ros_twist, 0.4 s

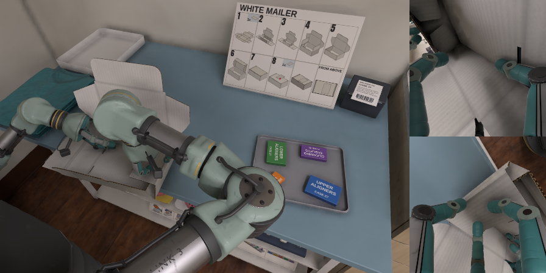R 467 -114 962, 25 5 -97, -39 92 -6, 37, tips 0 -27 146, 20 13 144, -24 14 146. L 520 88 906, 27 -84 -46, -26 40 -88, 88, tips 0 38 146, 48 -27 147, -54 -31 146. Base. Camera 169 -425 1511, 58 30 -76, 40 -91 -6

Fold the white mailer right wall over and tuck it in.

right_twist: {linear: {x: 0.002, y: -0.011, z: -0.016}, angular: {x: 1.03, y: 0.30, z: -0.11}}
right_gripper: {position: 0.042}
right_thumb: {thumb_x: 0.000, thumb_y: -0.011, thumb_z: 0.003}
right_index: {index_x: 0.011, index_y: 0.008, index_z: 0.005}
right_middle: {middle_x: -0.013, middle_y: 0.005, middle_z: 0.005}
left_twist: {linear: {x: 0.001, y: 0.000, z: -0.001}, angular: {x: 0.00, y: 0.00, z: 0.00}}
left_gripper: {position: 0.115}
left_thumb: {thumb_x: 0.000, thumb_y: 0.037, thumb_z: -0.011}
left_index: {index_x: 0.000, index_y: 0.000, index_z: 0.000}
left_middle: {middle_x: 0.009, middle_y: 0.006, middle_z: 0.000}
cmd_vel: {linear: {x: 0.000, y: 0.000}, angular: {z: 0.000}}
